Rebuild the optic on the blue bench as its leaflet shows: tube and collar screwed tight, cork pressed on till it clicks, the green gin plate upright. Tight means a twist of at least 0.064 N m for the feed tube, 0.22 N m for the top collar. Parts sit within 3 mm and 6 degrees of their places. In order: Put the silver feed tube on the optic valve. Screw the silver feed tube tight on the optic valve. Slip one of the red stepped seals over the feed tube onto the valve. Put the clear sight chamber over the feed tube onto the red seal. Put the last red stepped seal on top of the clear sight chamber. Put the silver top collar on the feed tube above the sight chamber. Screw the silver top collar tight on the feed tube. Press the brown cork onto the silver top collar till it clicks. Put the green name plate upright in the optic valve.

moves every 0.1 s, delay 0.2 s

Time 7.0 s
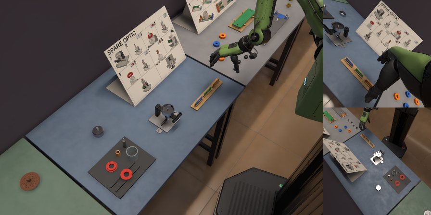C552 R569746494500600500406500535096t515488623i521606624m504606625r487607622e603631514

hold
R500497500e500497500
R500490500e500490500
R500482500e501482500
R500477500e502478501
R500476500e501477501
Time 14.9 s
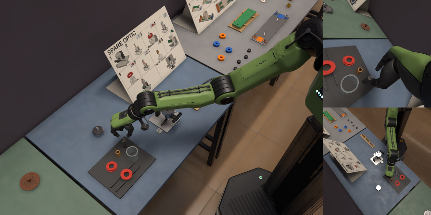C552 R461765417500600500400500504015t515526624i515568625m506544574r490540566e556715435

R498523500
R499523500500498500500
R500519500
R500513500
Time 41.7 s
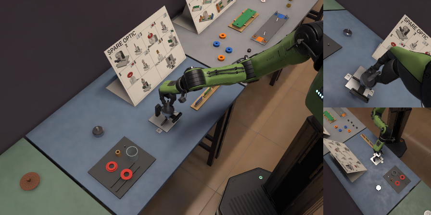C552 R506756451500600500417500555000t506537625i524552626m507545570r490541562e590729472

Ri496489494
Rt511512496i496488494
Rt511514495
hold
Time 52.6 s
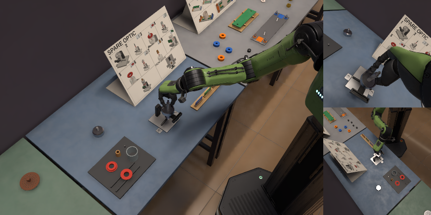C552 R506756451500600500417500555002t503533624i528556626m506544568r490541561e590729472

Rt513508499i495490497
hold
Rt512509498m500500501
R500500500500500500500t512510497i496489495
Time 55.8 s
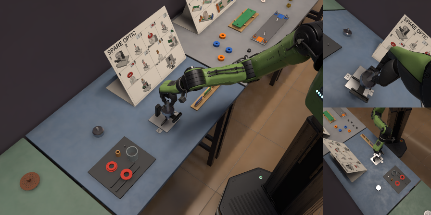C552 R506756452500600500417500555002t515533624i516556625m506544570r490541563e590729472

Rt496498500i504502500
Rt490502500i509499500
Rt488505500i511496500
Rt492507500i507494500
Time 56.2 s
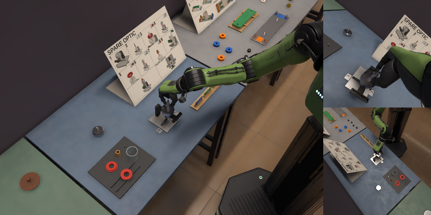C552 R506756452500600500417500555009t513529625i518560625m506544570r490541563e590729472

Rt500508499i501492499
Rt508512499i495488497
Rt512513497i494486495
Rt512508499i495490496
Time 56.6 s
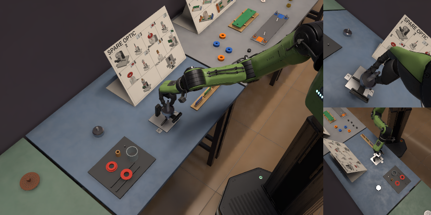C552 R506756452500600500417500555000t505537624i526553625m506544570r490541563e590729472

Rt512508498
hold
Rt512511497i497489495
Rt511512496i496488494
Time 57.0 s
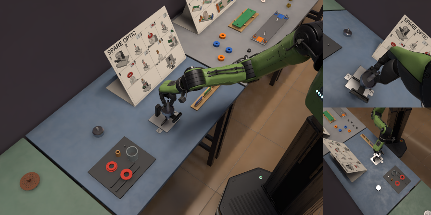C552 R506756452500600500417500555000t508536625i523553626m506544570r490541563e590729472

Rt511513495i496487494
Rt511514495
Rt510516494
hold
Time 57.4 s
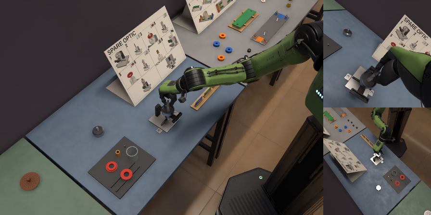C552 R506756452500600500417500555001t511534625i518556626m506544570r490541563e590729472

Rt502499500i499501500
Rt501496500i499504500
Rt501496500i499505500
Rt498497500i502503500
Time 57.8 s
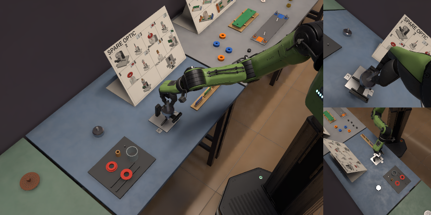C552 R506756452500600500417500555004t515532625i516557626m506544570r490541563e590729472

Rt493500500i507500500
Rt489504500i511497500
Rt490506500i510495500
Rt496508499i504493499
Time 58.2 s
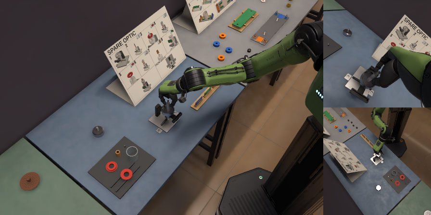C552 R506756452500600500417500555008t510529625i521560626m506544570r490541563e590729472

Rt505510499i497489498
Rt511513497i493486495
Rt513508499i494489496
Ri495490496
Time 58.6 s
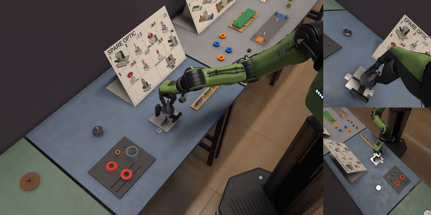C552 R506756452500600500417500555000t506537624i526552625m506544570r490541563e590729472

Rt512509498i496490496
Ri497489495
Rt511512496i497488494
Rt511513495i497487494
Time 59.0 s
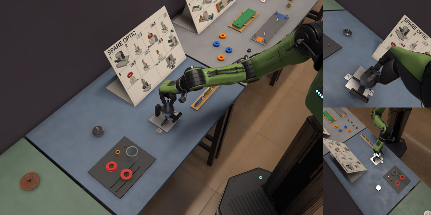C552 R506756452500600500417500555000t509535625i522554626m506544570r490541563e590728472

Rt511514495
Rt510515494
Rt509516494
Rt503500500i498501500
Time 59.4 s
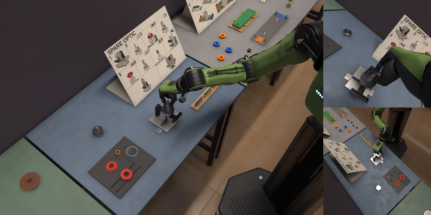C552 R506756452500600500417500555001t512533625i518556626m506544570r490541563e590729472

Rt503497500i498503500
Rt503495500i498505500
Rt501497500i500503500
Rt495499500i505502500
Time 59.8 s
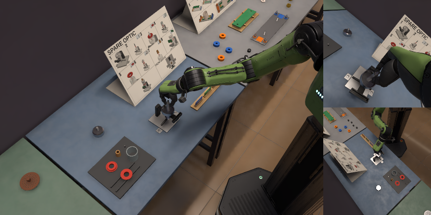C552 R506756452500600500417500555005t515531625i516558626m506544570r490541563e590729472

Rt490503500i509498500
Rt488506500i510495500
Rt493507500i506494499
Rt502509499i500491498
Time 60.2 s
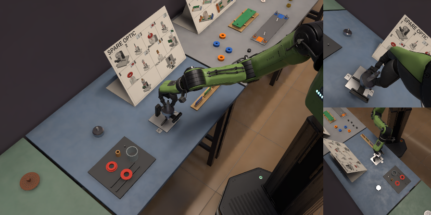C552 R506756452500600500417500555007t508530625i523559626m506544570r490541563e590729472

Rt509512498i495487496
Rt512513497i494486495
Rt512508499i495490496
hold
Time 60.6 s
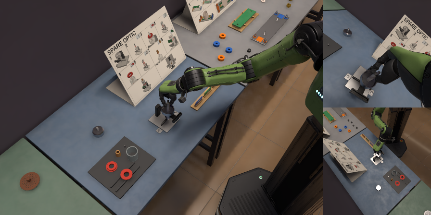C552 R506756452500600500417500555000t506538624i526552625m506544570r490541563e590729472

Rt512509497i495490495
Rt512510497
Rt513511496i496488494
Rt513513496
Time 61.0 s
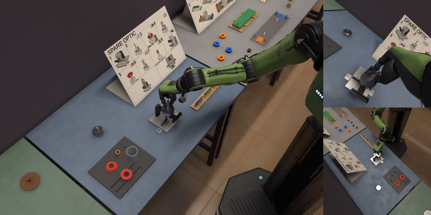C552 R506756451500600500417500555000t507536624i523553625m506544570r490541563e590729472

Rt514513495
Rt514514495i499487495
hold
Rt509497501i496504501
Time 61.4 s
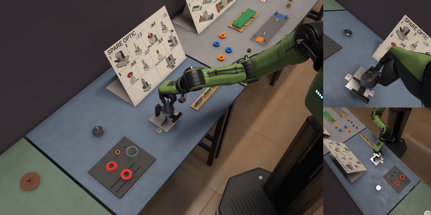C552 R506756451500600500416500555000t507535624i520554625m506544570r490541563e590729472

Rt508494501i497506500
Rt506494501
Rt499497500i503503499
Rt492501500i508500500
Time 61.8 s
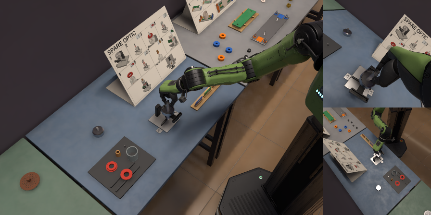C552 R506756452500600500417500555006t514531624i516559626m506544570r490541563e590729473

R500500500t489504500i511496500
Rt490506500i509495500
Rt498508500i502493499
Rt506511499i496489497
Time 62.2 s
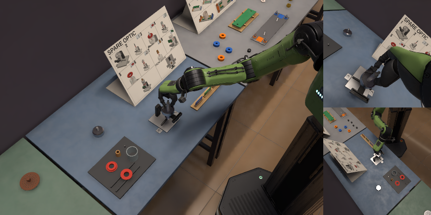C552 R506756452500600500417500555005t506531625i526558626m506544570r490541563e590729472

R500500500t512514497i493485495
Rt513508499i495490497
hold
Rt512508498i496490496
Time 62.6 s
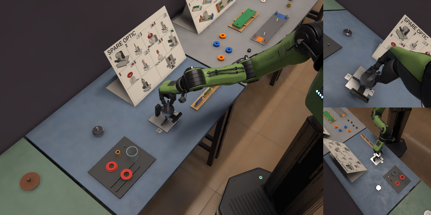C552 R506756451500600500417500555000t506537625i524552626m506544570r490541563e590729472

Rt513510497i496490495
Rt513511496i496489494
Rt514512496
Rt514513495
Ri499487495
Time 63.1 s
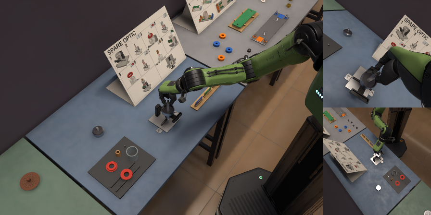C552 R506756451500600500416500555000t506537624i520554625m506544570r490541563e590729472

hold
Rt510512497
Rt508504499i499493497
Rt507495500i499503499
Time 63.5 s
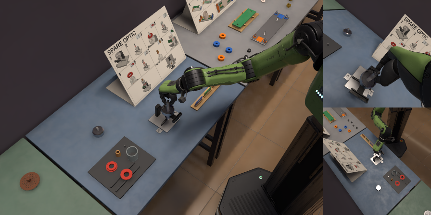C552 R506756452500600500417500555000t509537623i518555626m506544570r490541563e590729472

R499498497t507492501i499506500
Rt506493501
hold
Rt499499500
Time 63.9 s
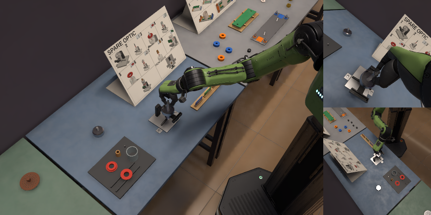C552 R506756452500600500417500555007t515530624i516559625m506544570r490541563e590729472

hold
Rt500501500
R501500500i499502500m500500502r500499502
Rt500502500i499503500r500499504
Rt500499500i499504500m500500502
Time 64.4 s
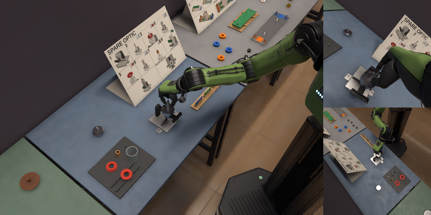C552 R506756451500600500417500555009t515529624i516561626m506544570r490541563e590729472

R500500500501497499500t500498500i500504500m500500502
R499500500503494498500
R499500499505490497500
R499500498507487496500m500499501
